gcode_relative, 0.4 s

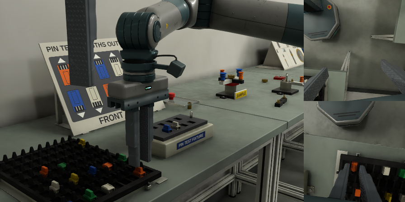R 486 46 50, 0 0 -100, 24 97 0, 23. L 368 436 285, 0 0 -100, 0 100 0, 128. Base. Camera 146 641 344, 45 -86 -24, -89 -46 0

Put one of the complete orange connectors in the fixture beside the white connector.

T1 G91 G1 X2.3 Y-0.5 Z-12.1 A0.0 B0.0 C0.0 S22.7
